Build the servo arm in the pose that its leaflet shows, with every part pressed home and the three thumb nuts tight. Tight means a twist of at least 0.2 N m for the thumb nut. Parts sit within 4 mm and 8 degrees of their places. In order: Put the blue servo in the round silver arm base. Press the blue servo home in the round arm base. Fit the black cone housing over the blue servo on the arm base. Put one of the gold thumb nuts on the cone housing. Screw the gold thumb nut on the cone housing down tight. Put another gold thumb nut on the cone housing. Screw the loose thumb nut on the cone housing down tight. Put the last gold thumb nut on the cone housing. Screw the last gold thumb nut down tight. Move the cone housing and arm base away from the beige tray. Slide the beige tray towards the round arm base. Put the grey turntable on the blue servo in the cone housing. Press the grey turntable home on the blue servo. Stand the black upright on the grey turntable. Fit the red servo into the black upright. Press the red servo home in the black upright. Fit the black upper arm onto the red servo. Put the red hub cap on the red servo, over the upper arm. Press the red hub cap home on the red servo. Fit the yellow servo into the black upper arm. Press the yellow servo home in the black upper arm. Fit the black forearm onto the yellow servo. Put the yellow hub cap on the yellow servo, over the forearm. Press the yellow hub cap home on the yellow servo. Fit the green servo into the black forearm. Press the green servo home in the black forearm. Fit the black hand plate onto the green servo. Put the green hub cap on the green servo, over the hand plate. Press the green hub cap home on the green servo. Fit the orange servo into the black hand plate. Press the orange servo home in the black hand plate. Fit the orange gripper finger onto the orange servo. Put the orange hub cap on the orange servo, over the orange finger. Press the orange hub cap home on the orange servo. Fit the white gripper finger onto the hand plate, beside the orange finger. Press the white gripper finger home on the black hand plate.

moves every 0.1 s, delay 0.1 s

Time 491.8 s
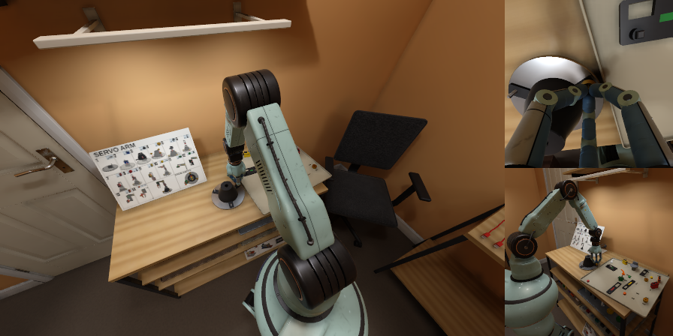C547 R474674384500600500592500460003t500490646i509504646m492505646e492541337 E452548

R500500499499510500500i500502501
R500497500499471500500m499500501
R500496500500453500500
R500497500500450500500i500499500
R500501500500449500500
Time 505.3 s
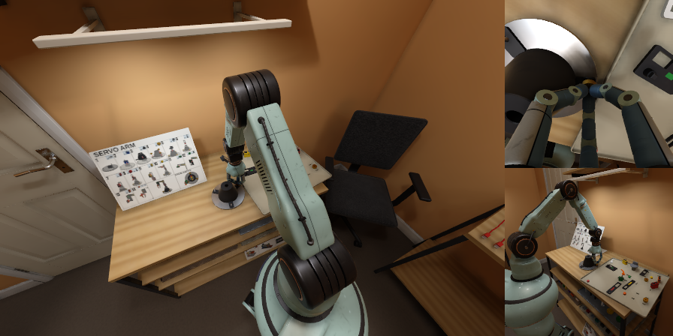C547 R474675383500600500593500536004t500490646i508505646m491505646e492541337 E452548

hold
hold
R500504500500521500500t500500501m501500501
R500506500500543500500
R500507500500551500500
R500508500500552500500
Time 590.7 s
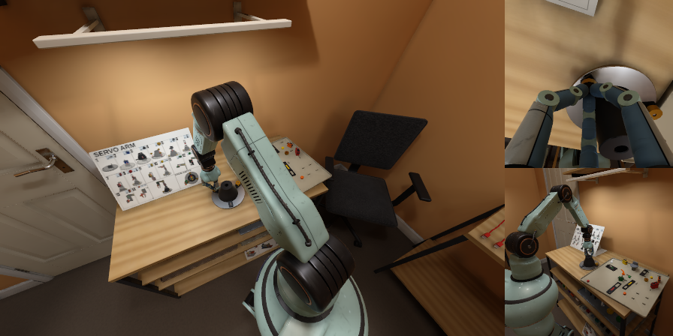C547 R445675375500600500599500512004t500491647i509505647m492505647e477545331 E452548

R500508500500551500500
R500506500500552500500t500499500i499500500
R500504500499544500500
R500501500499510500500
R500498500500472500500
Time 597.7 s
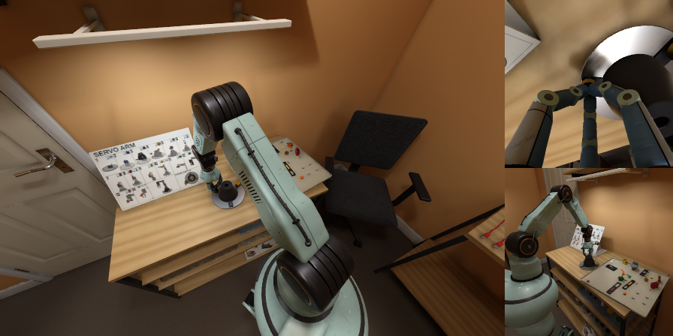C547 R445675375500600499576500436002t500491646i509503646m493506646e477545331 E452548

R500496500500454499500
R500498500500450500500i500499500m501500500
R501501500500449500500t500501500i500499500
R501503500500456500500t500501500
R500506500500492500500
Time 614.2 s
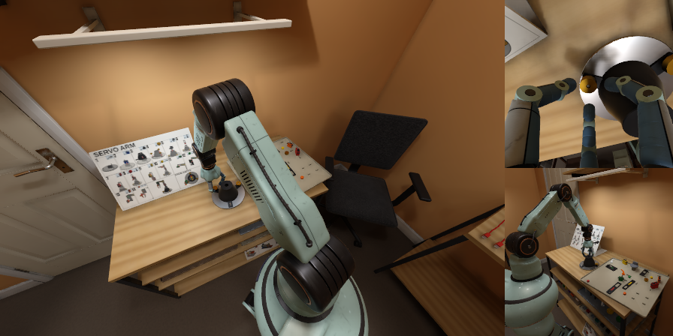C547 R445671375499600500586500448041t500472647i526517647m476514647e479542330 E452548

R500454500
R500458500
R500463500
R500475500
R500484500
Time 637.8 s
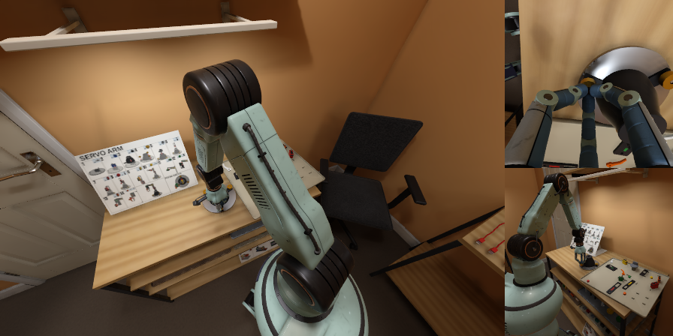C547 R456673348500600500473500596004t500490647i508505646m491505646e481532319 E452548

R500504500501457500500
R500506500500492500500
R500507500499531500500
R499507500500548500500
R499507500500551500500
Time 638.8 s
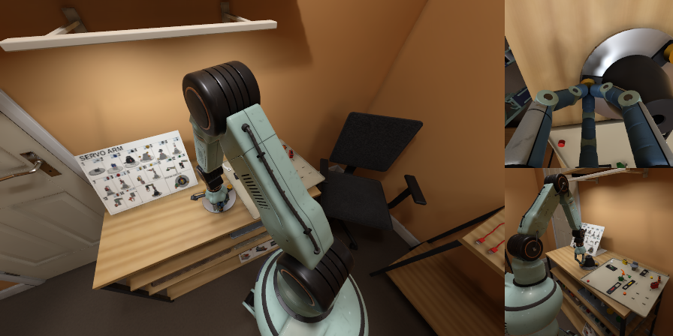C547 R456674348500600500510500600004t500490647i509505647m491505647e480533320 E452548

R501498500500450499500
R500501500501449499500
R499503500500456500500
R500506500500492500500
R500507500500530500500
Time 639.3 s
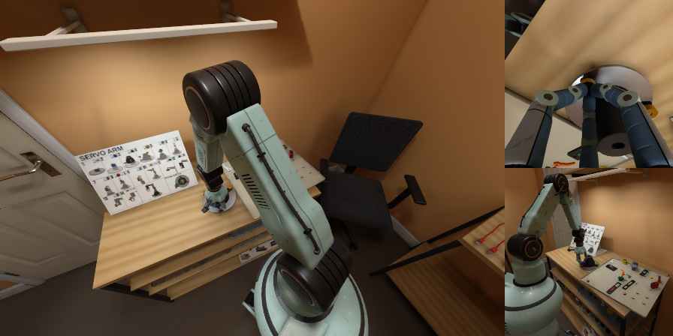C547 R456674348500600500434500575004t500489647i509505647m491505647e480532320 E452548

R500507500500548500500m500499500
R500507500500551501500
R500506500500551501500t500501500
R500504500499545500500i500500499
R500501500500509500500m499499500
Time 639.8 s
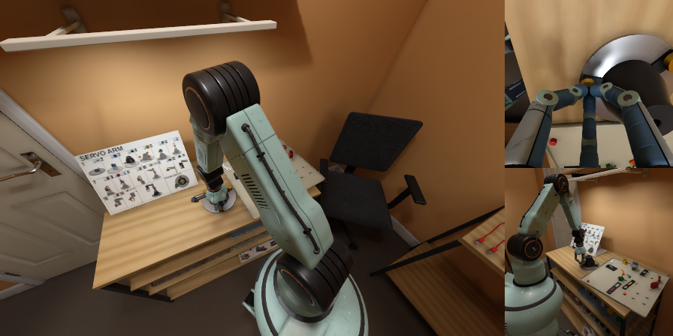C547 R455674348500600500514500599004t500490647i509505647m492506647e480533320 E452548

R500497500500471500500
R500496499500453500500m499499500
R500498500500450500500i500500501
R500501500501449499500t500499500
R499503500501458499500m501501500
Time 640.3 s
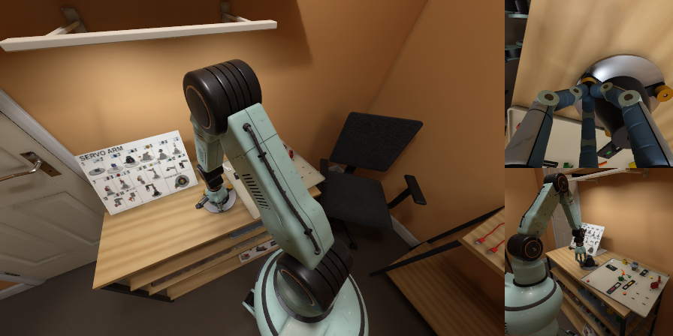C547 R456673348500600500455500589004t500491647i509505647m491504647e481532319 E452548

R499506500500493500500
R500507500499530501500
R501507500499547501500
R500507500500551500500
R500506500500552500500
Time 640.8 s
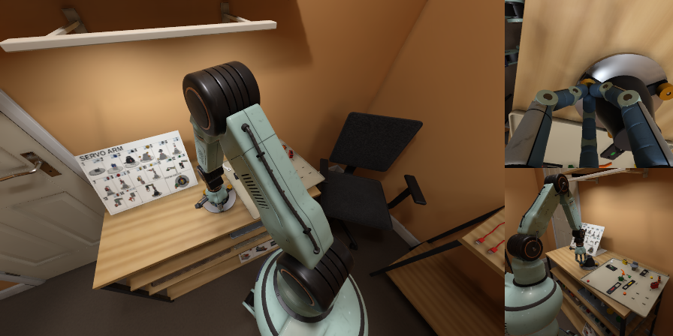C547 R455674348499600500478500598004t500490646i509504647m492505646e480533320 E452548

R500504500499544500500m499500500
R500500500500509500500i500501500
R500497499500471500500
R500496499500453500500i500501500
R500498500500450499500
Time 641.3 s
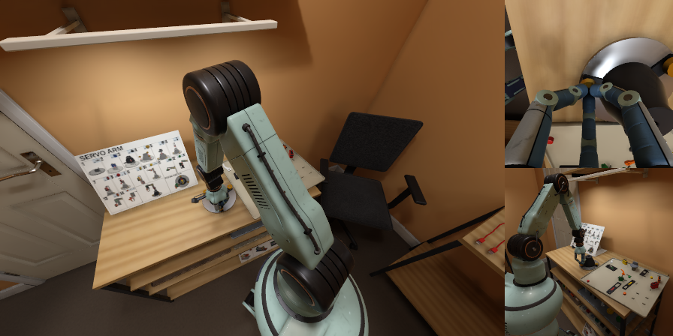C547 R456673348500600500492500600004t500490647i509505647m491505646e481532319 E452548

R500502500501450499500
R500505500500453500500
R500504500500471500500
hold
Ri500499500
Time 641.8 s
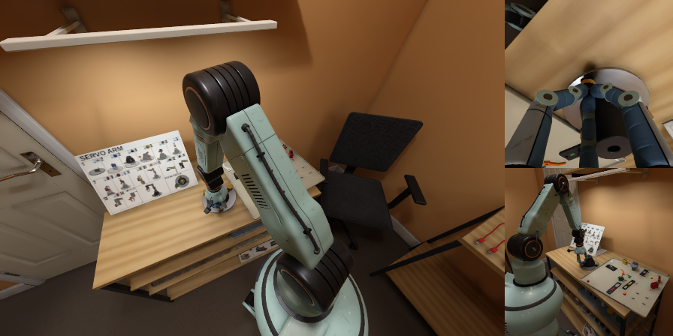C547 R456674348500600500427500568004t500490646i508506646m491505646e480533320 E452548

hold
R500502501500504500500
R500504501500521500500
R500506500500541500500
R500507500500549500500
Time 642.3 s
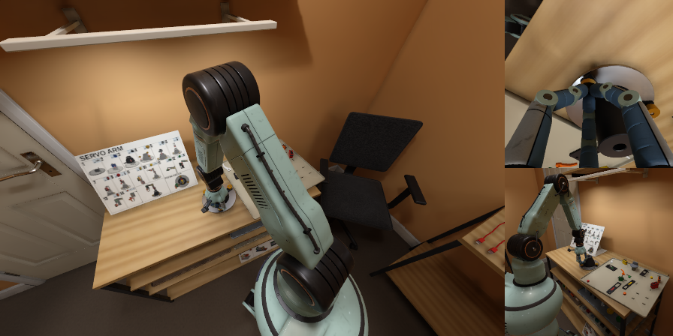C547 R455674348500600500443500582004t500490646i509505646m491505646e480533320 E452548

R500507500500551501500t500500501
R500505500500552501500m501500501
R500503500499545500500
R499500500500509500500t500499501m501499500
R499497500501471500500
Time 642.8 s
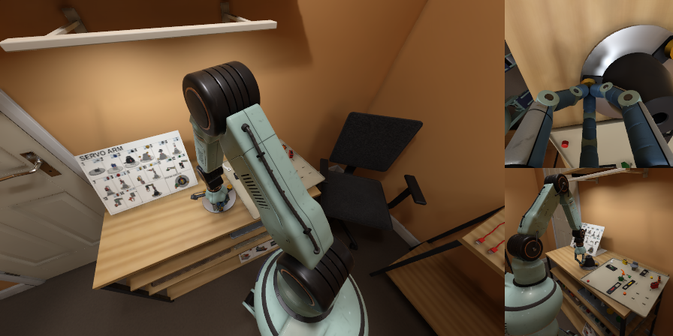C547 R456674348500600500522500598003t500491647i509505647m492506647e480533320 E452548

R500497500500453500500m500499500
R500498500500450500500
R500501501500450499500t500500499
R500503500500457499500
R500506500500492500500
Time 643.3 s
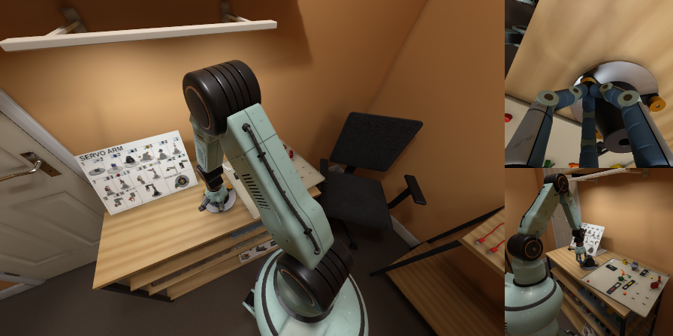C547 R456673348500600500441500581003t500490647i509505646m492505647e480532319 E452548

R500507500500529500500
R500506499500547500500m499501500
R500507499500552501500t500500501
R500505499500551501500i500501501
R500503500499544500500
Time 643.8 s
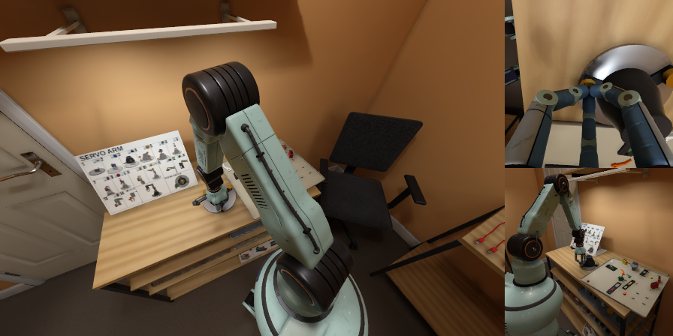C547 R455674348500600501497499600003t500491646i508505646m492505646e480533320 E452548

R500500500499509500500t500498501m499500501
R500497500500471500500
R500496500501453500500t500498501
R500497500501450499500t500499500
R500501500500450499500t500501500
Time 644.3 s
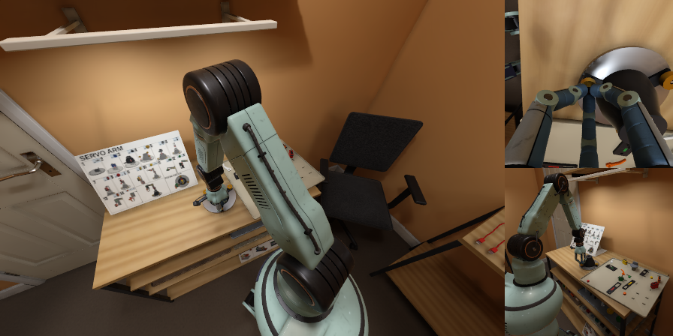C547 R456673348500600500474499596005t500489647i509505647m491506647e481532319 E452548

R499503500500456500500
R500506500500491500500
R500507500500529500500
R500507500500547500500t500499500m500499500
R500507500499551500500
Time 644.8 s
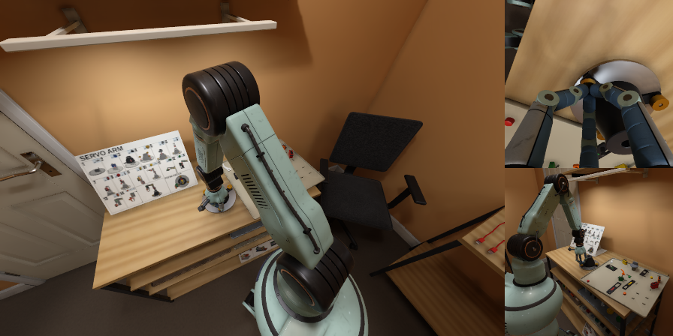C547 R455674348500600501459499591004t500491647i509505647m491506647e480533320 E452548

R500506500499552501500m501499500
R500504499500546501500
R500500499500509500500i500501500
R499497499500472499500
R499496500500454499500
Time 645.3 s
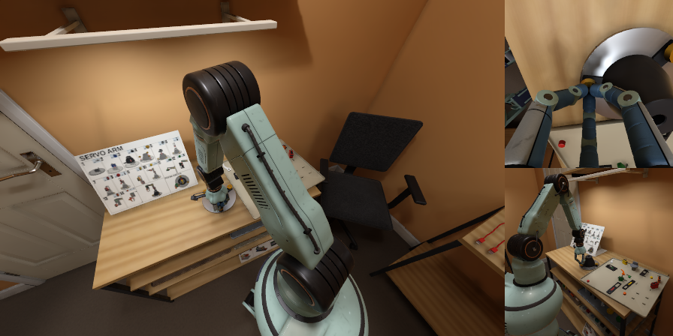C547 R456674348500600500510500600004t500490647i509505647m492505647e480533320 E452548

R500498500500450500500
R501501500500449500500
R500503500500457500500m499500500
R500506500500492500500
R500507500500530500500
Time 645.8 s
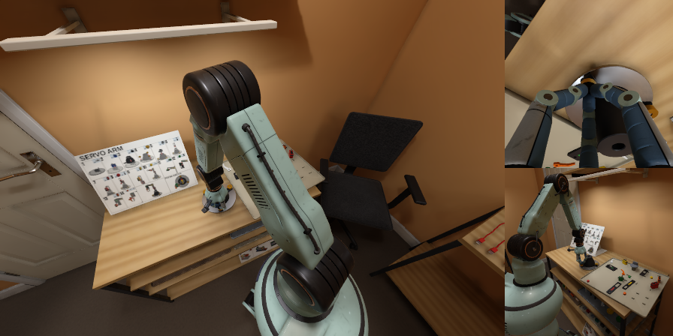C547 R455674348500600500434500575004t500490647i509505647m492505647e480532320 E452548

R500507500500547500500
R500507500500552500500
R500505500500551500500i500499500
R500503500500544501500
R500500500500509500500
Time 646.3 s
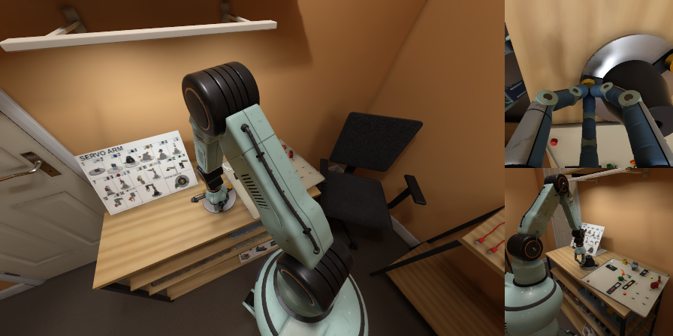C547 R456674348500600500514500599004t500490646i509505646m492505646e480533320 E452548

R500497500500472500500
R500496500500453500500
R500497500500449500500
R500501500501450499500
R500503500501457499500
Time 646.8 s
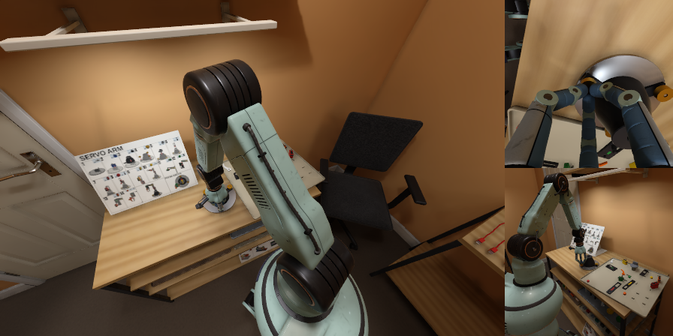C547 R456673348500600500455500589004t500490647i509505646m491505647e481532319 E452548

R500506500500492500500
R500507501499530501500
R500507501500548501500i500501500
R499507500500551500500
R499505500499551500500
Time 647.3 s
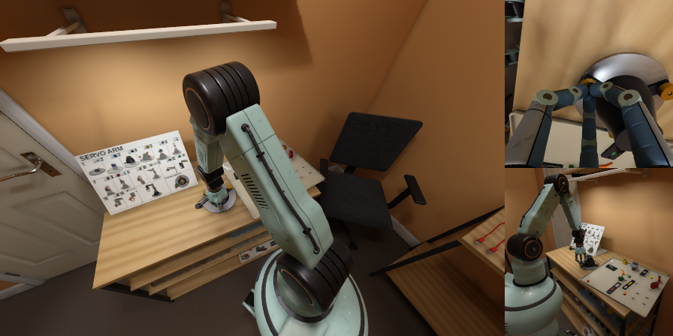C547 R455674348500600501478499598004t500490646i509504646m492505646e480533321 E452548

R499503500500545501500i499501501
R499500500500510500500
R499497501500471500500
R500496500500453500500
R501497500501450500500
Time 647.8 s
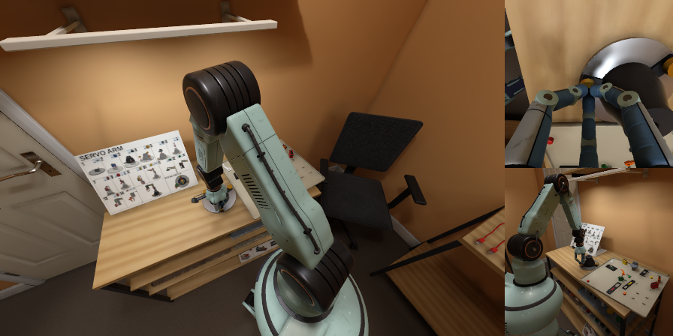C547 R456673348500600500492500600004t500490647i508505647m491505647e480533320 E452548

R500501500501449500500
R499504500500456499500
R500506500500493499500
R500507500500530500500
R501507500500548501500
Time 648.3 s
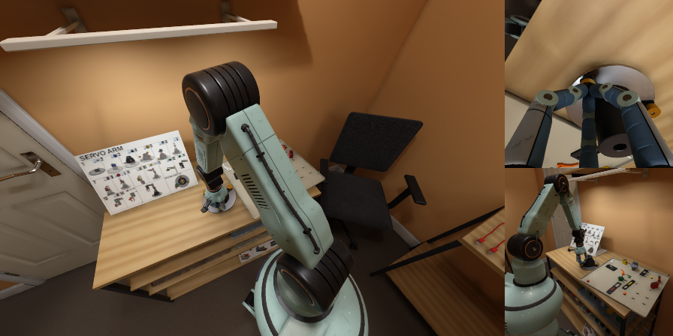C547 R455674348500600500443500582004t500490646i508505647m491505647e480533320 E452548

R501507500499552501500i501500500m501500500
R500506500499552500500
R500504499500545500500
R499500499500509500500i500501500
R499497500500471500500
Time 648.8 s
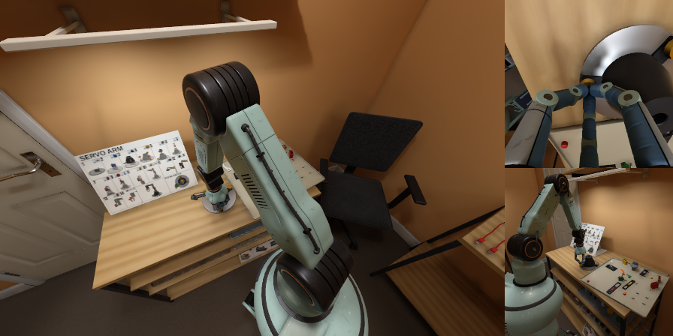C547 R456674348500600500522500598004t500490646i509505646m492506646e480533320 E452548

R500496500500454500500m500499500
R501498500500450499500
R500502500501450499500
R499505500500453500500
R500504500500470500500
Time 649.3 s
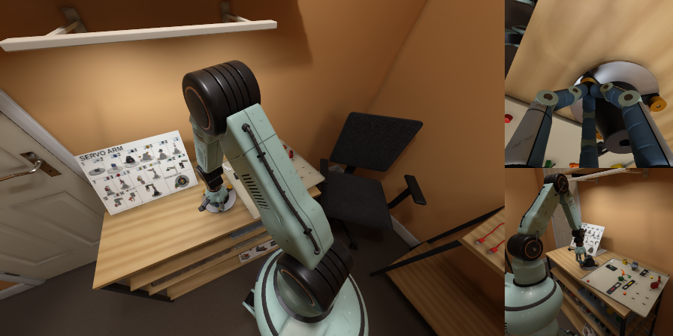C547 R456674348500600500440500580004t500490647i509505646m491505647e480532320 E452548

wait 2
R500501500500500500500
hold
Rm500501500
R500502500500504500500
R500504500500522500500
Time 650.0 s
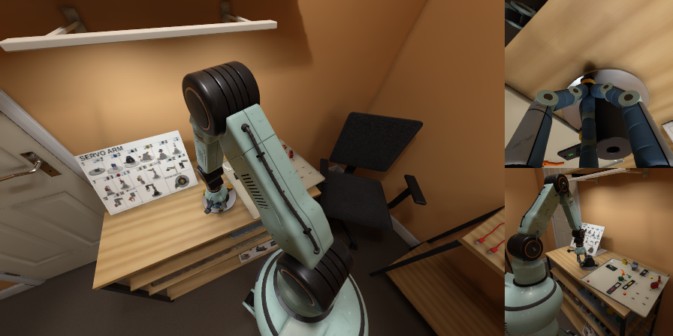C547 R456674348500600500427500568003t500490646i509505646m492505646e480533320 E452548

R500506500500541500500
R500507500500549500500i500500501m499500501
R500507500500551501500
R500506500500552501500
R500504500499544500500t500498502
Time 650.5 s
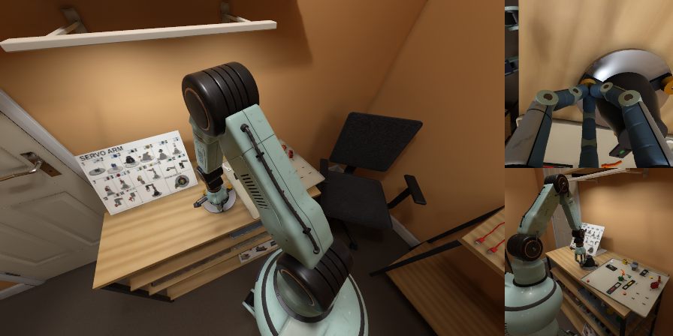C547 R455674348500600501488499599003t500491646i509505646m492505646e480533320 E452548

R499501500499508500500
R500498500500471500500m498500501
R500497500501454500500t500498501
R500498500501451500500m500500499
R500501500500450499500t500501499i500500499
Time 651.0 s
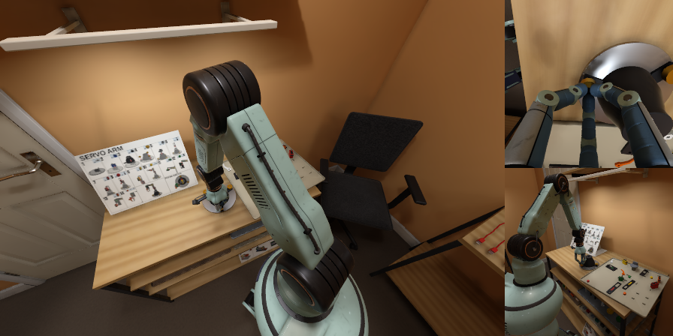C547 R456673348500600500482500598005t500489648i509505647m491505647e481532320 E452548

R500503500500457499500m501500500
R500506500500492500500
R500507500500530500500
R499507500500548500500
R499508500500551501500
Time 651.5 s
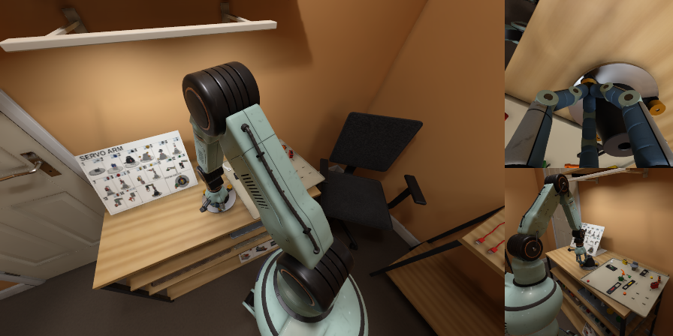C547 R455674348500600500451500587003t500491646i509505646m492505646e480533320 E452548

R499506500500551501500
R499504500500545501500
R499501500500510500500t500499501m499499501
R499498500500471500500
R499497500500454500500
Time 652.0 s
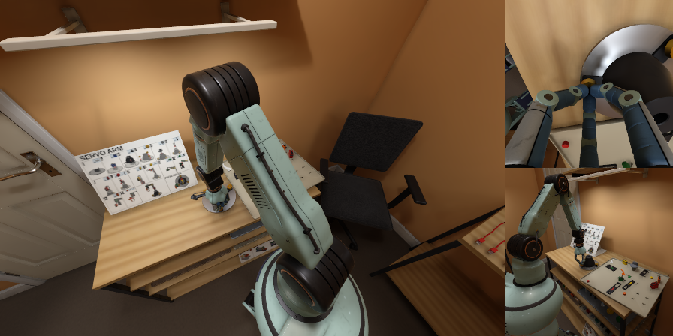C547 R456674348500600500517500599004t500490646i509505646m492505647e480533320 E452548

R500498500500449500500
R500501500500449500500
R500503501500457500500m500500499
R500505501500491500500
R500507500500530500500
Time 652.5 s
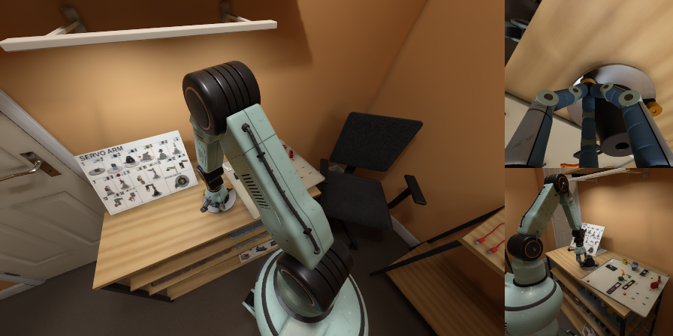C547 R456674348500600500435500576004t500490647i509505646m491505647e480533320 E452548

R500508500500548500500
R499507500500552500500
R499506500500551500500i500499501m500500501
R499504501500544501500
R499501501500510501500t500498501
